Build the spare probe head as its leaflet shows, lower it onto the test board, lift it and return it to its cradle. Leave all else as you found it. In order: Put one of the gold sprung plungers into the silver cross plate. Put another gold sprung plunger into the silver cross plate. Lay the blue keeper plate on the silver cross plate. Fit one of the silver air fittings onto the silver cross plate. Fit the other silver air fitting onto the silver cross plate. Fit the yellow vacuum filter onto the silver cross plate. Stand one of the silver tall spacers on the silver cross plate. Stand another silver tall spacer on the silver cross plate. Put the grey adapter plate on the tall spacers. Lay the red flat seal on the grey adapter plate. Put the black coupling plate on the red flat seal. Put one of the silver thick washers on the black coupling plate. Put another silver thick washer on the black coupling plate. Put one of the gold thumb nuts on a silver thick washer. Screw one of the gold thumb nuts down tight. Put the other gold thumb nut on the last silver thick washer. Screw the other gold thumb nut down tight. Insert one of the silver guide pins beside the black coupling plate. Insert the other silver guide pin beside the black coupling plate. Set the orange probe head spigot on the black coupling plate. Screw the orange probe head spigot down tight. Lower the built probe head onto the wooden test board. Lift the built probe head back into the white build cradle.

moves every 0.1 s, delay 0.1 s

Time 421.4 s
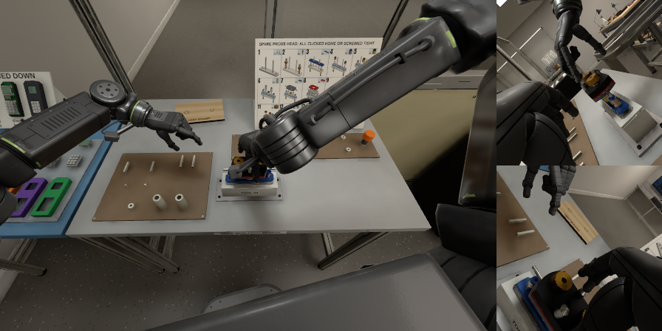C554 R505595323498600504463495593078t513493604i518587605m504579606r492534555l482532550e578513311 L463601343543590494411543512046t512501603i513421603m505464562r492467555l482468550e400565281 E487553

hold
hold
R505499501500497500500t500510501i500497500m500493500
R511498504500495500500t500511501i500491500m500488500e523510496
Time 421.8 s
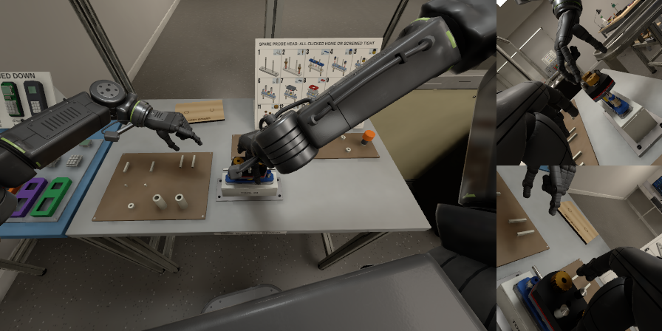C554 R505595323498600504463495593081t513490603i520585606m505589605r492534555l482532550e578513311 L463601343543590494411543512046t512501603i513421603m505464562r492467555l482468550e400565281 E487553

R519496508500491500500t500512501i500491500m500488500e541518491
R527495512499489500500t500512500m500488500e554526485
R536495517499487500500t500505500i500494499m500490500e565535477
R544494521499486500500t500505500i500493499m500495500e570541467
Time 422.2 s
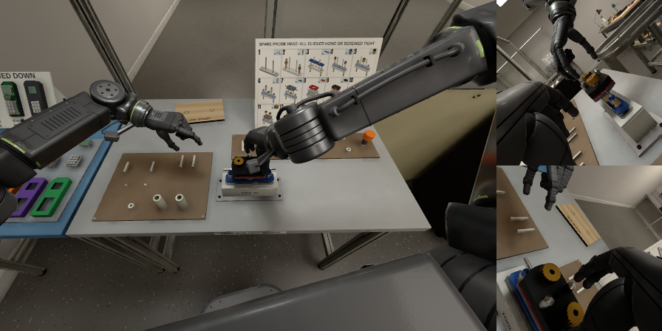C554 R510594326498600503454496589058t513505605i520575606m505574605r492534555l482532550e589518309 L463601343543590494411543512046t512501603i513421603m505464562r492467555l482468550e401565281 E487553

R552494525500486500500t500504500i500497500m500496500e571549458
R559495528500486500500t500501500i500501500m500499500e564555452
R563496530500486499500t500508500i500497500m500495499l501501500e555554450
R566498531500486499500t500501500i500498500m500499500
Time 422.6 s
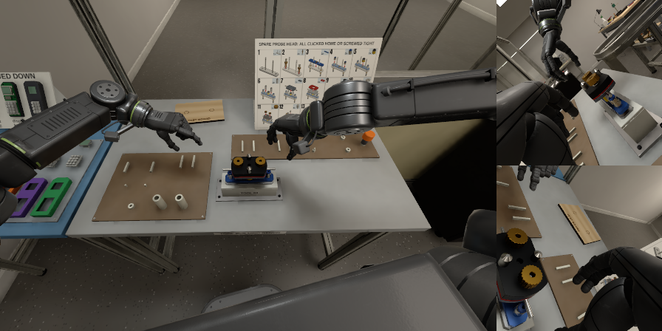C554 R527593334497600502441497581050t513508605i520572606m505569605r492534555l482532550e611532297 L463601343543590494410543512046t512501603i513421603m505464562r492467555l482468550e400565281 E487553

R566499532500486499500t500507500i500497500m500496500
R566500532501486499500t500499500m500501501
R565501532501486499500m500501500
R565502532501486499500t500497500
